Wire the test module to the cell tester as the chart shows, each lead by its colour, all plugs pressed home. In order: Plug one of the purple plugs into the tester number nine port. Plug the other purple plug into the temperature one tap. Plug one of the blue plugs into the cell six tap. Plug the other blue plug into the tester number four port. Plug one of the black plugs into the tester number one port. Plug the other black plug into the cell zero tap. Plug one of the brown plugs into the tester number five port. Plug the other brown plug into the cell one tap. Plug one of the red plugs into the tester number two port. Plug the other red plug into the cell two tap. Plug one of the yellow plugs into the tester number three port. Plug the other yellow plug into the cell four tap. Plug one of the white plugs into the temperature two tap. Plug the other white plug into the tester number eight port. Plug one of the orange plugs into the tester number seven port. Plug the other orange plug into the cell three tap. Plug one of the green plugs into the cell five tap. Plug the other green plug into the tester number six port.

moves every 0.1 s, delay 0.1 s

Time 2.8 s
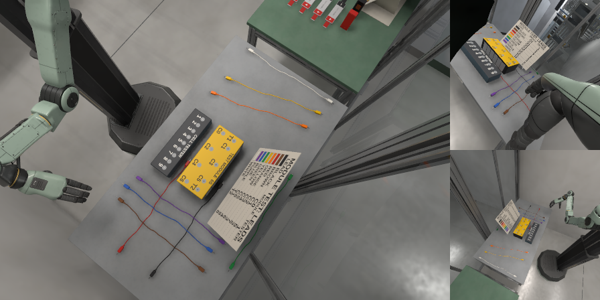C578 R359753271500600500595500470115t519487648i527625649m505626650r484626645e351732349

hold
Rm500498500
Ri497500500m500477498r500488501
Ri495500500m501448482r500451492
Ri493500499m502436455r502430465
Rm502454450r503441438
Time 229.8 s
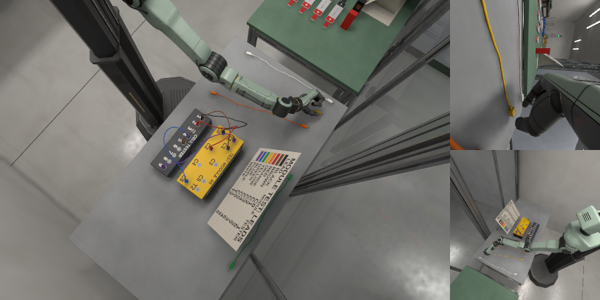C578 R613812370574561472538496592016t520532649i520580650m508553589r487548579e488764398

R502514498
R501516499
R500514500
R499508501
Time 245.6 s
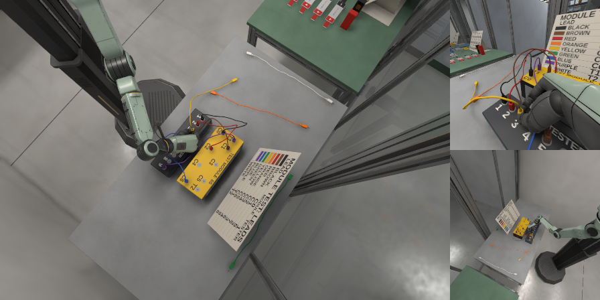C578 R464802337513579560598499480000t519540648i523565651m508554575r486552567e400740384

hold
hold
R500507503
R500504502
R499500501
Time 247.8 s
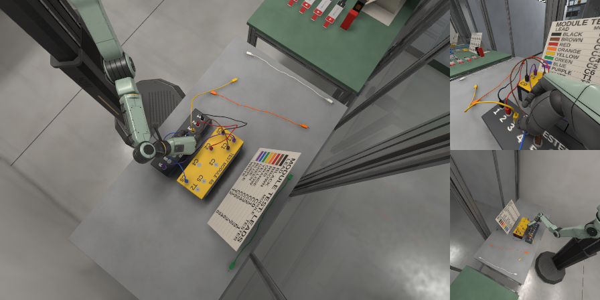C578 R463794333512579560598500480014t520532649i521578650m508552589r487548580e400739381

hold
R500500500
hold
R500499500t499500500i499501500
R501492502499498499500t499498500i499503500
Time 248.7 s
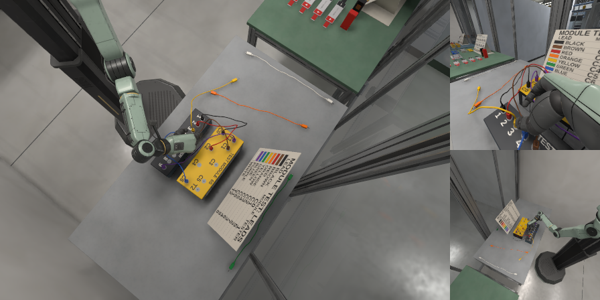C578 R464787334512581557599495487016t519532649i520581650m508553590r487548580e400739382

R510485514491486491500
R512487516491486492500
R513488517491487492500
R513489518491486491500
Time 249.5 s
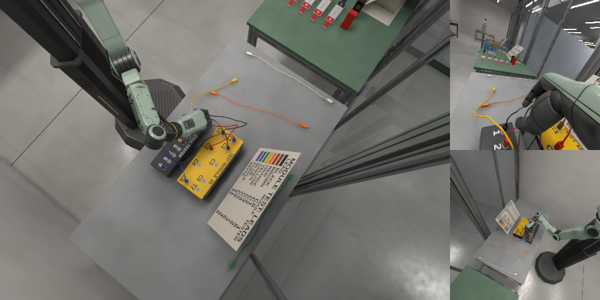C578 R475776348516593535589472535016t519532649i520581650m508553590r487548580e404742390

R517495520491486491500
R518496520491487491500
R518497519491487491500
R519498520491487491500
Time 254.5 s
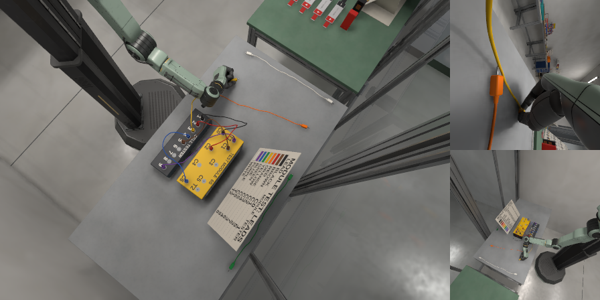C578 R510819410566571523471496596000t519544648i521570651m508552584r487548574e416745410

Rm500500496r500501497
R501499500
R501491500499501501500m500500496r500501497
R501481500498503502500t505530487i507466484r500501497
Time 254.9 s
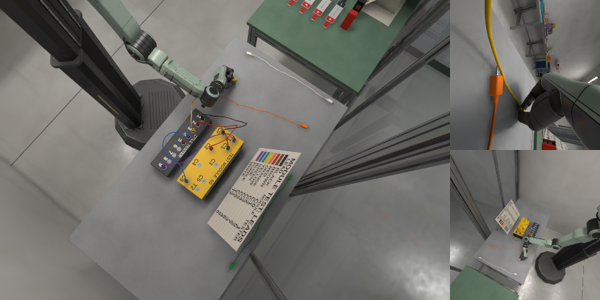C578 R510817410566572522471496596000t519544648i521570651m508552579r487549571e415746411

R500473501498508503500t504524491i505472488m500500497r500501497
R500468502497511504500t503518494i504478492m500501497r500501497
R500465501496514505500t503521492i504475490r500501498
R500465500497517505500t504525490i504472487m500502499r500502499
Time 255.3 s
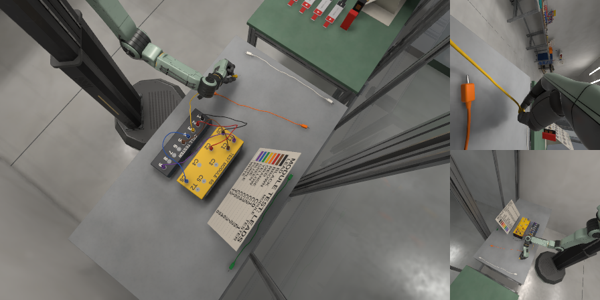C578 R510806410564576511484499599000t519544648i522570651m508553576r487551567e409748415

R499466498498518505500t504529488i506469485m500501500r500501500
R498466495498517505500t505532486i507466483
R497467493498517505500t505534485i507464482
R496468491499518504500
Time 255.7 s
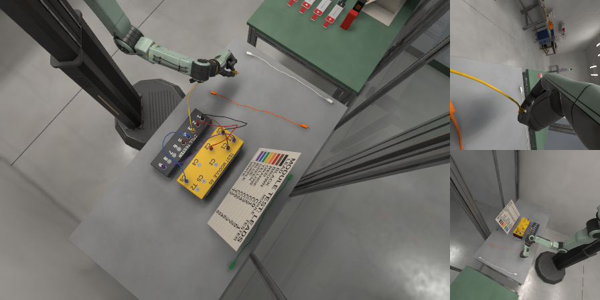C578 R509790408557581491511503599000t519544648i522570650m508554575r487552567e402750420

R495470488500519504500i507465483
R494472485500519503500t505527489i505471487
R493474484500518503500t505529488i505470486
R493475483500518503500t506532486i507466484
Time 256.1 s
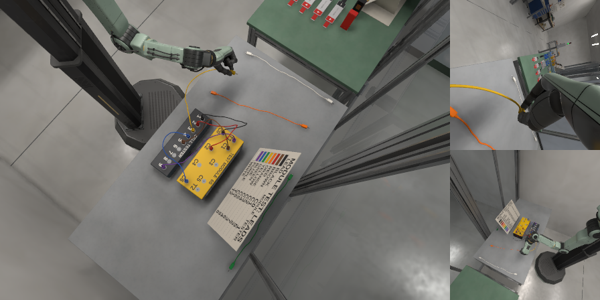C578 R505776400546585474541505591000t519544648i522570650m508554575r487552567e398751422

R493475481501518502500t506534485i507464482
R492477480502518502500
R492478480502518502500t506531487i507467485
R492479479502519501500t506534485i507465482
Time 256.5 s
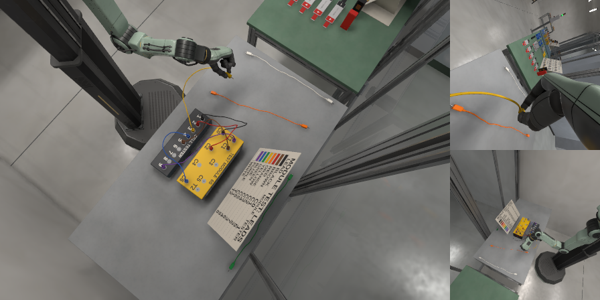C578 R501765391535587465565505576000t519544648i521570650m508554575r487552567e398751422

R491480478502519500500t506531487i507467485
R491480478502518500500t506534485i507465482
R491480477503518500500i507464482
R491480476503518499500
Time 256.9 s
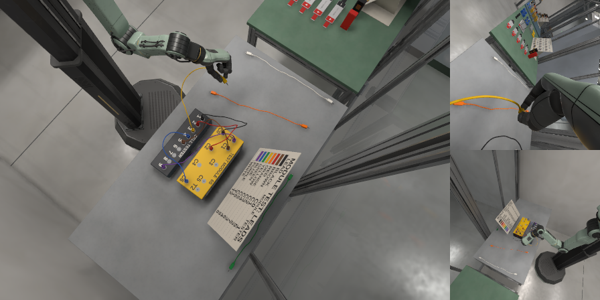C578 R497756381524589461584501554000t519544648i522569650m508554575r487552567e399751420

R491481477503518499500t506531486i506467484
R490481477504518499500t506534485i506465482
R490480477504518498500
R490480477504518498500t506530487i506467484
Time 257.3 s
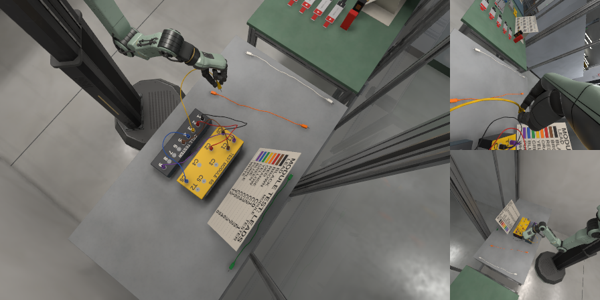C578 R493749371516591461595497532000t519544648i522570651m508554575r487552567e401750418

R491480477504518498500t506533485i506464482
R491481476504518497500t506531487i506467484
R491481476504518496500t506534485i507465482
R489481476505518496500t506530487i506468485
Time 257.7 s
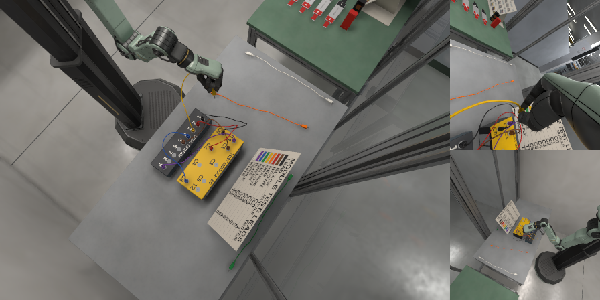C578 R488740361510593464600491504000t519544648i521570650m508554575r487552567e405749414

R489480477505517496500t506527489i506471487
R490480476504517496500t505523491i504474489
R490480476504517496500t504518494i503480492
R489480476505517495500t503516495i501481493
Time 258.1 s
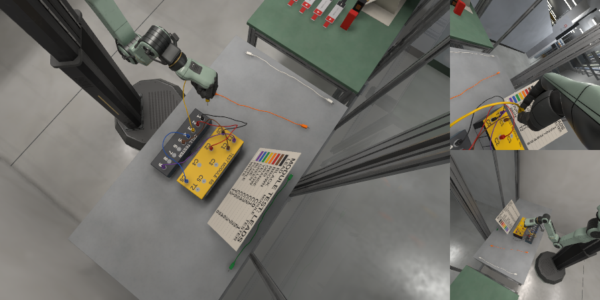C578 R483731349507595470595485474000t519544648i527570651m508554575r487552567e409746406

R489481475505517495500t504515495
R490482475505517495500t505517494i503482493
R492488482503512496500t504517495i503483494
R497495493
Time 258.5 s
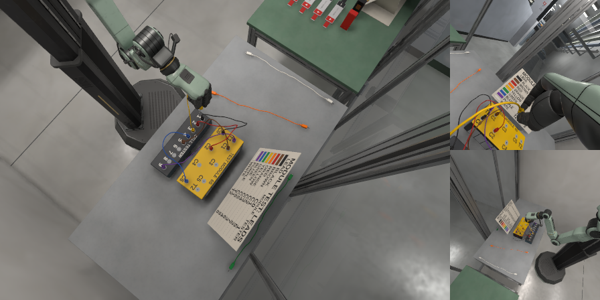C578 R479724340508597476586481452000t520542649i521570650m508554575r487552567e412744400

Rt502518494i503482493
Rt502517494
hold
Ri503483494
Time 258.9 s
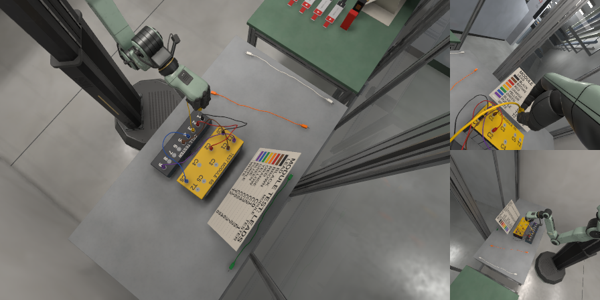C578 R479723339508597475585480451000t520542649i521570650m508554575r487552567e412744399

R498498496501502499500
R494492485503509497500
R491487475504515494500
R489487471504516493500
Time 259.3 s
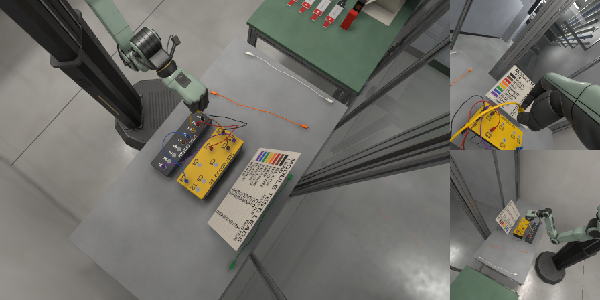C578 R477721335509597477579479443000t520542649i522570650m508554575r487552567e413743398

R489489469505516493500
R489490468505517493500
R489491468504517493500i503482493
R489493468504516492500t502521493i504478492r500500501
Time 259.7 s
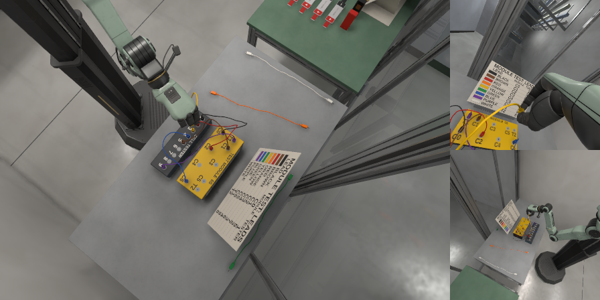C578 R472716319516597483557477421000t520542649i522570650m508554575r487552567e414739388

R489494467503516492500t503525491i505475490
R490496466503517492500t503528489i504471487
R490498466503517492500t505530487i499468484
R490501465503516492500t511530486i493468482
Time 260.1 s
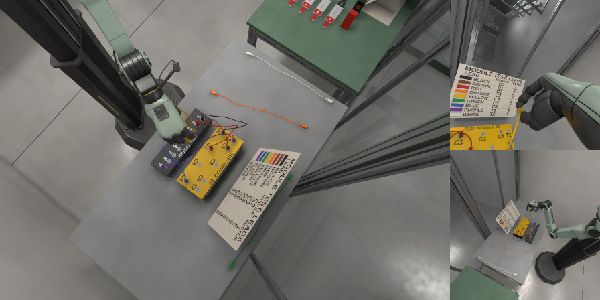C578 R468714304524596484531477408000t510548646i528567650m508554575r486552568e414736382

R491504465503516491500t518530486i501465481
R492508464502516491500t520533485i505467482
R493513465502516491500t521533485i505467483
R493519467502516491500
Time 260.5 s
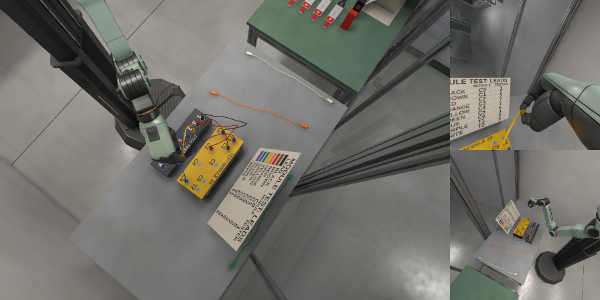C578 R465716289532593482509479403000t510545647i523567650m508554575r486552568e412734379

R495526472502516491500
R498535482501517491500
R501541493500517490500t516536484i506468484
R504543506500516490500
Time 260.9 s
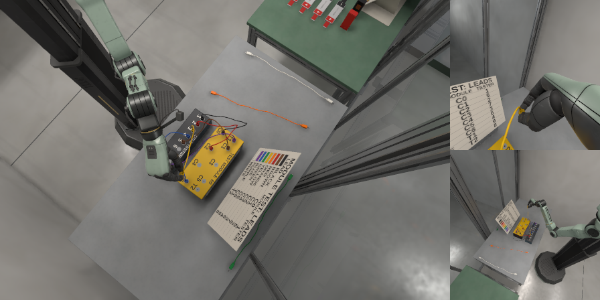C578 R463729278540589477481483403000t517542648i522568650m508554575r486552568e410736380

R506544518500516490500
R508544527500516490500t510536483i507468484
R509545531500515490500t507533486i506471487
R509545530500514490500t501529488i505474488r500500499
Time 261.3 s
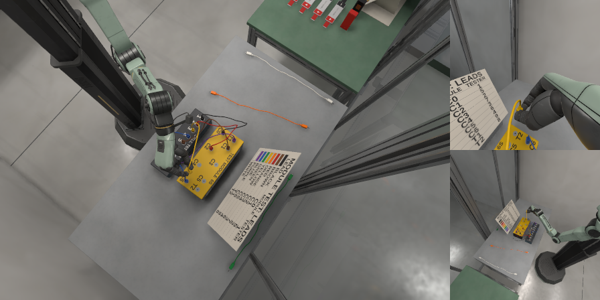C578 R467748286547582467456489411000t528543649i522568650m508554575r486552568e407744395

R508546528499513490500t497521493i504481493m500500499
R506549524499511490500t495516495i502485494
R505549519499510491500i502484494
R503546511500507493500m500500501
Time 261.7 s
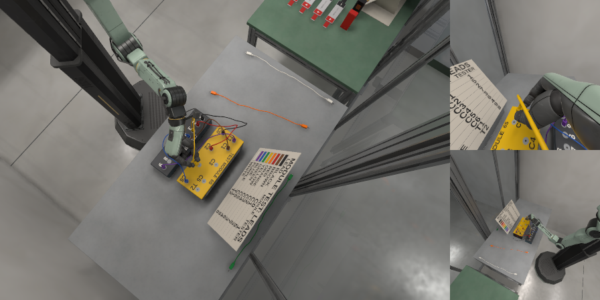C578 R470769297551574457439496421000t526542649i521569650m508554574r487552567e401749410

R501540505500504495500
R501528502500502497500t499519493i503481493
R500517501500501499500t499523492i504477491r500500501
R499508501t500525490i505475489
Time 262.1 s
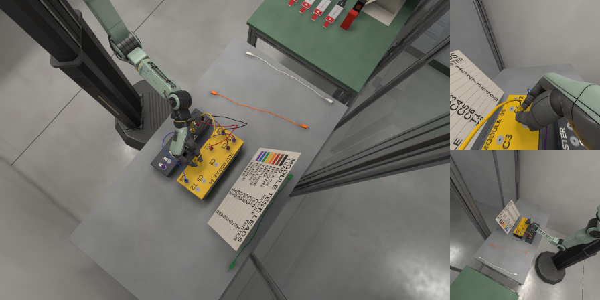C578 R471785299553571453434500425000t524542649i521569650m508554575r487552567e399750414

Rt499517494i503482493r499500500
Ri503483494
Rt498517495
hold
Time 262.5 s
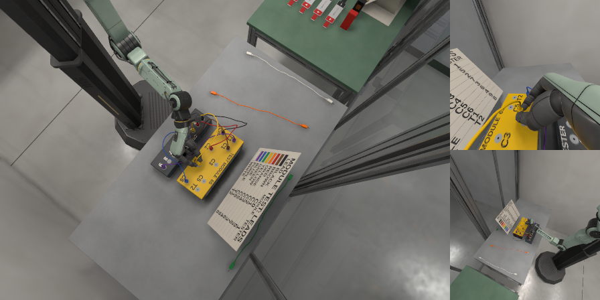C578 R470785299553571453434500425000t523542649i521569650m508554575r486552567e399750414

hold
hold
hold
hold
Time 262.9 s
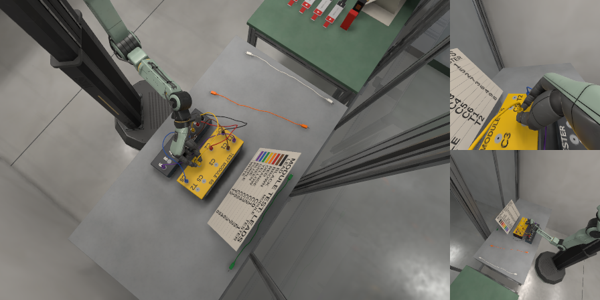C578 R470785299553571453434500425001t521542649i521569651m508554575r486552567e399750414

hold
hold
R499501500501500501500
R498503500503500503500
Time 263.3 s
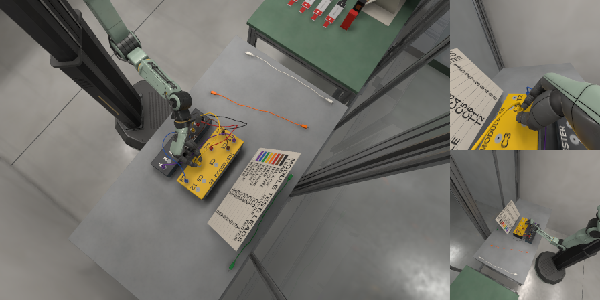C578 R470785299553571454434500425001t521542649i521569651m508554575r486552567e399750414

R498504499503500503500
R499504499503500503500
R499504500t499517494r501500500
R500503500
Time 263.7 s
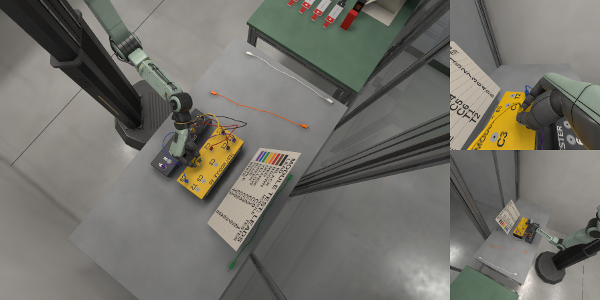C578 R470787299550575457434500425000t521542649i521569651m508554575r486552567e400749412

R500504501
R500505501
R500505500
R501504500
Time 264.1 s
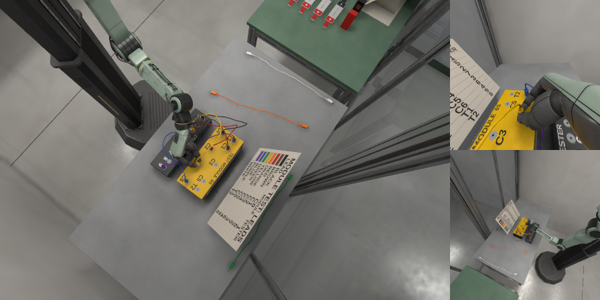C578 R470789299550575457434500425000t520542649i521570651m508554575r486552567e400749412

Rt502520493i504479492
Rt502524491i505475490
R500504500t502527489i505472487
Rt502525490i498473488
